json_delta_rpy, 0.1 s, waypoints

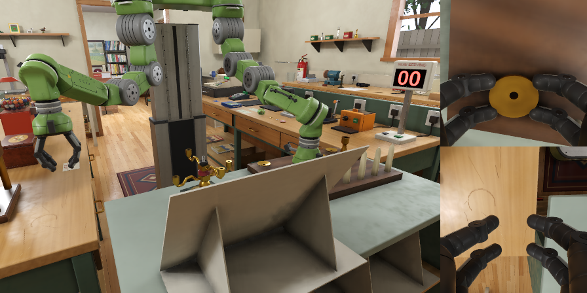R 372 -508 1030, 0 0 -100, 0 100 0, 29, tips 18 -23 147, 18 22 147, -18 22 147, -18 -22 147. L 640 171 894, 0 0 -100, -16 99 0, 34, tips 19 25 131, 18 -25 131, -18 -24 131, -18 25 131. Base. Camera 1216 -419 1321, -84 42 -33, 45 89 -2

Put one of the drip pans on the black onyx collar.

{"right": {"position": {"x": -0.1, "y": 0.1, "z": 0.1}, "rotation": {"roll": -0.1, "pitch": -0.1, "yaw": 0.0}, "thumb": {"thumb_x": 0.0, "thumb_y": -0.4, "thumb_z": -0.6}, "index": {"index_x": 0.0, "index_y": 0.2, "index_z": 0.0}, "middle": {"middle_x": 0.0, "middle_y": 0.1, "middle_z": 0.0}, "ring": {"ring_x": 0.0, "ring_y": -0.1, "ring_z": 0.0}}, "left": {"position": {"x": -0.2, "y": 0.1, "z": 2.5}, "grip": 0.17, "thumb": {"thumb_x": 0.0, "thumb_y": 1.0, "thumb_z": -0.3}, "index": {"index_x": 0.0, "index_y": 2.8, "index_z": -1.1}, "middle": {"middle_x": 0.0, "middle_y": 1.2, "middle_z": -1.1}, "ring": {"ring_x": 0.0, "ring_y": -0.8, "ring_z": 0.0}}, "base": {"forward": 0.5, "left": 0.0, "turn_left": 0.0}}
